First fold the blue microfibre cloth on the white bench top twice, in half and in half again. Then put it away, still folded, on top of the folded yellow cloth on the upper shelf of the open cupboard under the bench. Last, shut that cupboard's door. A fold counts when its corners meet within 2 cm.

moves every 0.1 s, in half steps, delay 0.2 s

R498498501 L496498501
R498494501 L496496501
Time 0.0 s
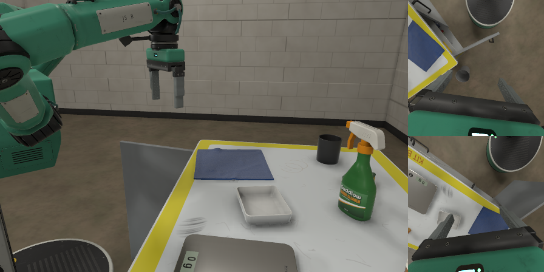C519 R476543433499600500442500581110e417507364 L459519556500600500442500581110e370484580

R496486501e502490501 L498488501e505492497
R496476499e502478501 L498476501e504478499
R496466499e502466501 L496464499e504466499
R498456501e504458501 L496456499e505462497
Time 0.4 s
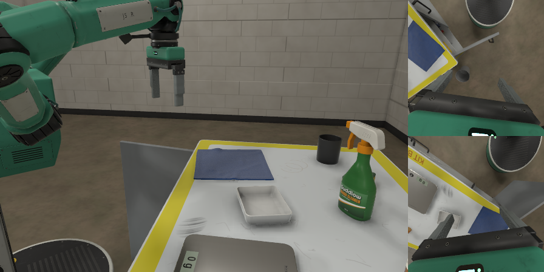C519 R476541433499600500442500581110e417506364 L459518556500600500442500581110e370484580

R498446501e503452503 L496446501e505460495
R498444501e501452504 L498444501e505458495
R496448501e501454502 L496448501e505458495
R496452499e504456501 L496454499e505460497
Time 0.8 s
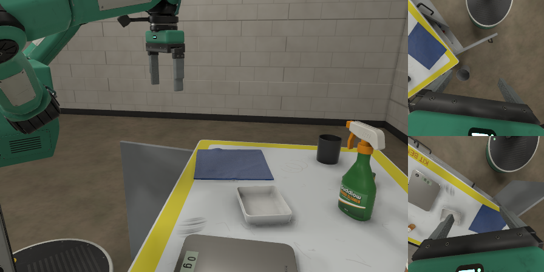C519 R476531433499600500442500581110e417497364 L459508556500600500442500581110e370475580

R498454499e504458501 L496456501e504460499
R498458501e504458501 L498460501e504460499
R498458501e504458501 L498458501e504460499
R496456501e502458501 L496456501e505460497
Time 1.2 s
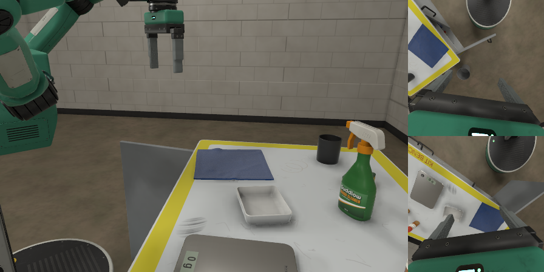C519 R476521433499600500442500581110e417487364 L458498556500600500442500581110e371466580

R496454499e502458501 L496454499e503460497
R496454501e502458501 L496454499e505460497
R498456501e504456501 L496456501e505460497
R498458501e504458501 L498458501e504460499
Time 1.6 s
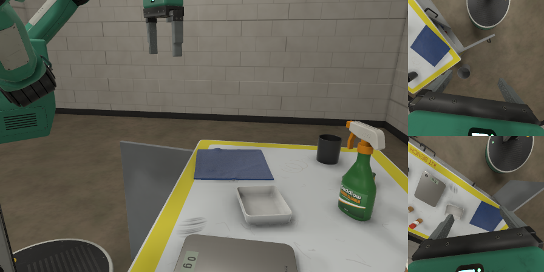C519 R476512433499600500442500581110e417478364 L459489556500600500442500581110e371457579

R498456501e504458501 L498456501e504458499
R496454501e502456501 L496454501e504458499
R496452499e501456502 L496454501e503458497
R496454499e502458501 L496454501e505460497
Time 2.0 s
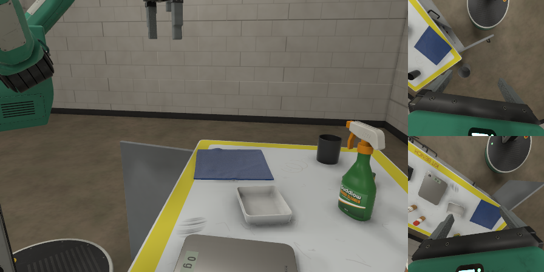C519 R476504433499600500442500581110e417469364 L459481556500600500442500581110e371447580

R496460501e504460501 L496460501e504460499
R498470501e504464499 L496472501e503462503
R498482501e504478499 L496484501e504478501
hold
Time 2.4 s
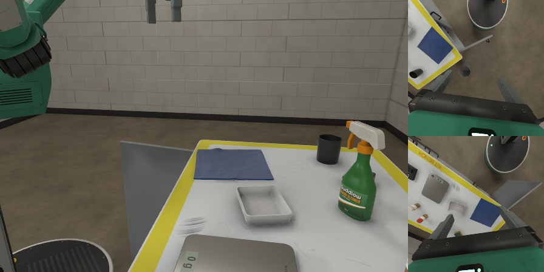C519 R476494433499600500442500581110e417460364 L459471556500600500442500581110e370438580

hold
hold
hold
hold
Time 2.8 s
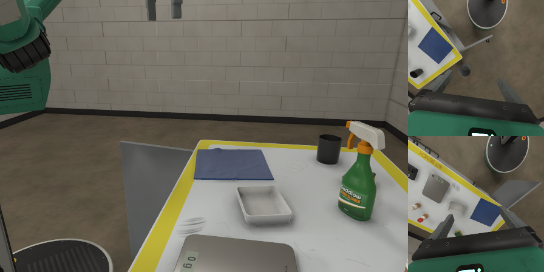C519 R476493433499600500442500581110e417457364 L459470556500600500442500581110e370435580

R496498499
R501502498500502500500
R508510494502506501500e514516495
R515520492504508501500e521530491
R520528489504510501500e524540488 L498498499
R524538488504514501500e530548488
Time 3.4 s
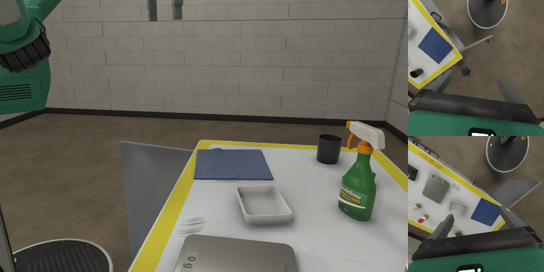C519 R477495433499600501444499583110e418459363 L458470556500600500442500581110e370435580

R528546489504518501500e535558487
R534556491505518504500e539568488
R537566496505520505500e547576494
R539574502503522505500e551584497
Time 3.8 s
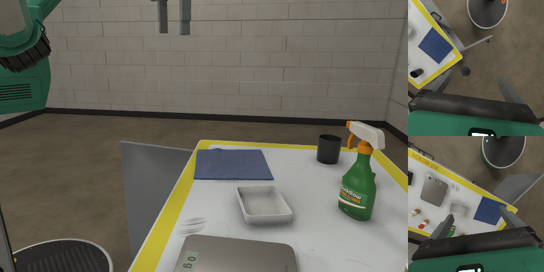C519 R483503430498600504452496588110e424469360 L459470556500600500442500581110e370435580

R539582511503522505500e555590505
R538588519503520505500e557596512
R538592529501520504500e561600521
R534596543500520506500e562604530
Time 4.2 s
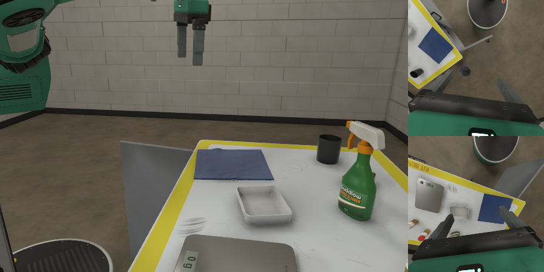C519 R492519431495600508466491594110e434486360 L459470556500600500442500581110e370435580

R530598556498520506500e562606538
R527598568497518503500e563602551
R522592579497516503500e560596560
R515584589496514501500e559590570
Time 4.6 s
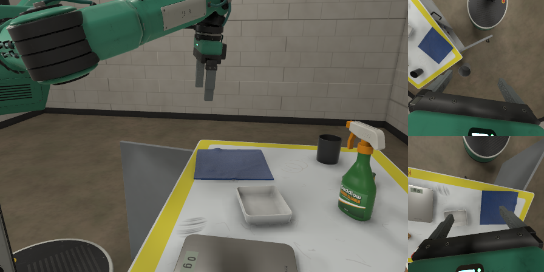C519 R500540440491599509481490598110e446507366 L459470556500600500442500581110e370435580

R509580596496512501500e554582575
R505572601494510498500
R501564602495510496500
R494554604495508496500
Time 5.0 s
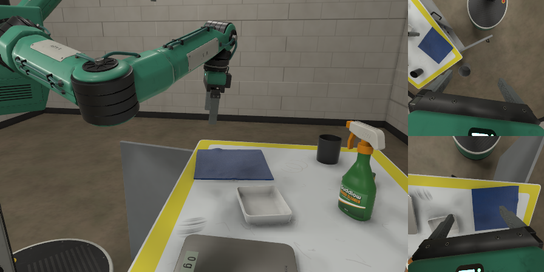C519 R504559458490599507492492599110e458526380 L459470556500600500442500581110e370435580

R491546599495506495500
R488536596496506493500e530538579
R486530589496504493500e525528573
R484522579498504493500
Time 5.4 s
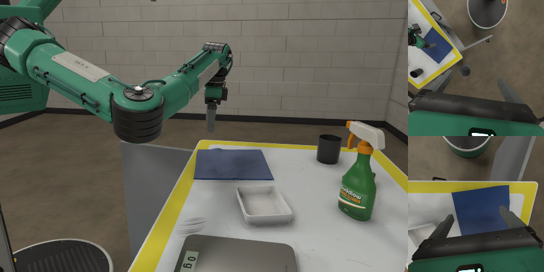C519 R503572480492600503498497600110e466540398 L459470556500600500442500581110e370435580

R485516569498502493500
R486512558500502494500
R487506546499502496500
R490504530499500496500
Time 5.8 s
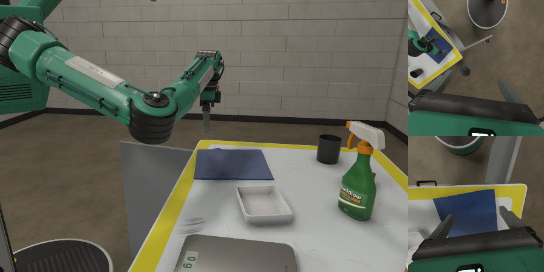C519 R500577497497600500501500600110e470545412 L459470556500600500442500581110e370435580

R493500517
R496498507
hold
hold
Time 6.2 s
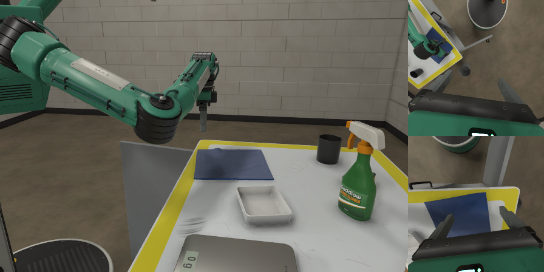C519 R498579504500600500501500600110e471547418 L459470556500600500442500581110e370435580

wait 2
R494496500
hold
R496496499
hold
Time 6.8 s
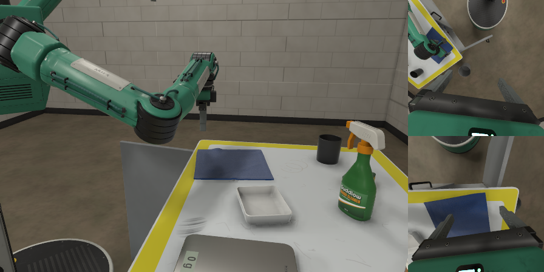C519 R498579505500600500501500600110e471548419 L459470556500600500442500581110e370435580

hold
R495518511500500500471e505494505
R494540521500500500460e506492508
R492564529500502500460e501510519
R491576533501500498460e493528525
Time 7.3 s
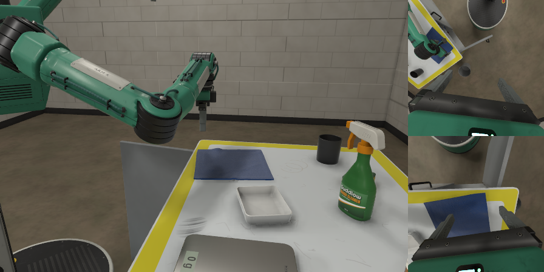C519 R498579505500600500501500600108e471547418 L459470556500600500442500581110e370435580

R491576526501500498474e490532522
R494568515
R496550505
R498538501
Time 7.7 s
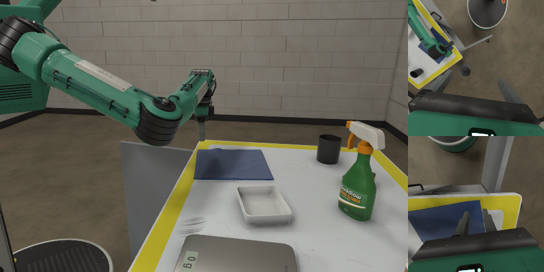C519 R497593511500600500501500600031e471551422 L459470556500600500442500581110e370434580

R498528501
R498526501
R498514499
hold
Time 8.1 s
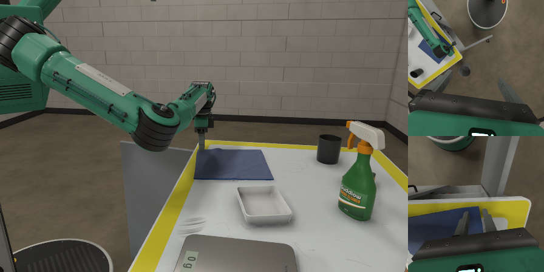C519 R496604512500600500502500600031e469554423 L459470556500600500442500581110e370434580

R498510499
hold
R498508499500500500492
R497506497
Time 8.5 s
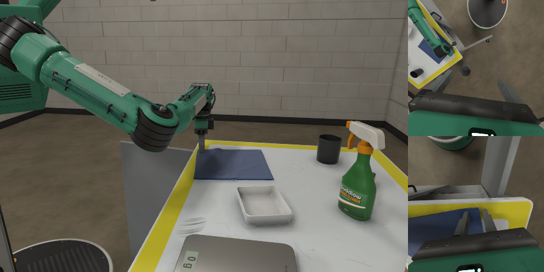C519 R496605512500600500502500600031e469555423 L458470556500600500442500581110e370435580

R497504495502500501490
R496504493
R496504491500500500493
R496504491500500500500
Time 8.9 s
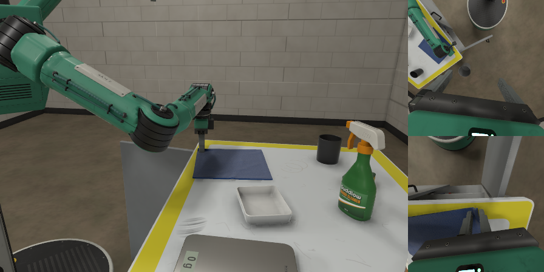C519 R497605512500600500502500600016e469555423 L459470556500600500442500581110e370435580

R496504493500500500495
R496504491
R498504491
hold
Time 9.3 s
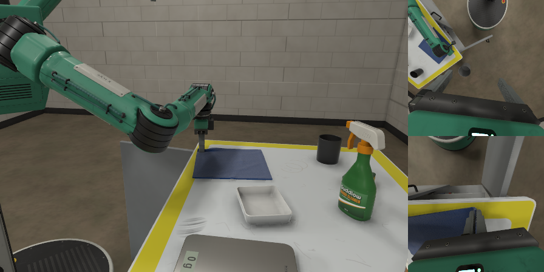C519 R496605510500600500502500600004e468554421 L459470556500600500442500581110e370435580

R497502495
R497486487504500501500
R498468477508500500500
R501448465513500499500
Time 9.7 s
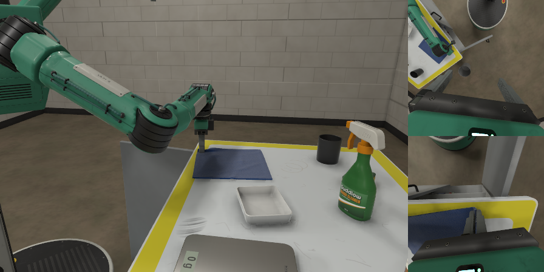C519 R497605509500600500502500600004e468554420 L459470556500600500442500581110e370435580

R501436459515500498500
R502434455517500498500
R501438451518500501500
R498446446518500501500
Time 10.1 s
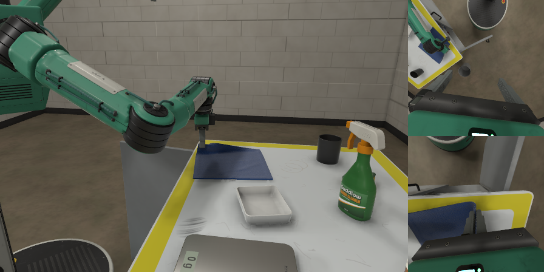C519 R497596502501600508502492600004e467550410 L459470556500600500442500581110e370434580

R498452439519500499500
R497460435521500500500
R496466432521500500500e459434410
R492484433521500500500
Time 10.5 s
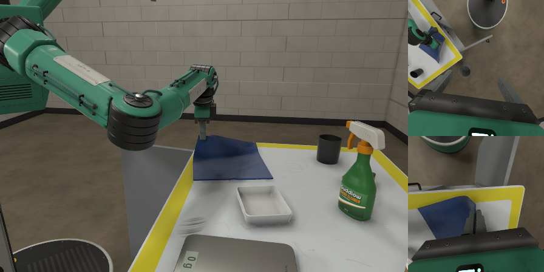C519 R498585491501598522502478598004e462541393 L459470556500600500442500581110e370435580

R489502435521500500500
R488510445519500499500
R490510460513500497500
R493506479506500500500
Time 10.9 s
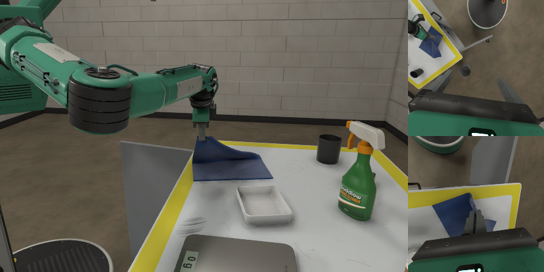C519 R497582476501593536502464593004e453526374 L459470556500600500442500581110e370435580

hold
hold
hold
hold
